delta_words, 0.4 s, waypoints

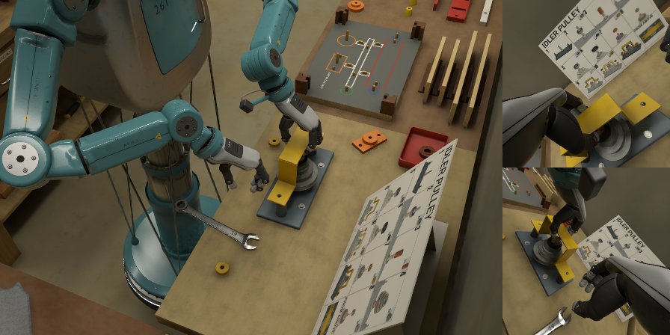R -53 882 744, 0 100 0, 100 0 -7, 27, tips 16 26 124, 24 68 125, 6 68 125. L 69 904 874, -8 100 3, -93 -9 35, 21, tips 15 -28 123, 24 -66 125, 6 -62 124. Base. Camera 1899, -3 74 67, 100 4 0

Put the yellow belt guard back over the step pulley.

R right 0 close 1t500500500i500500500m500501500 L down 2 close 15t501497500i499504500m500500500 B500500500
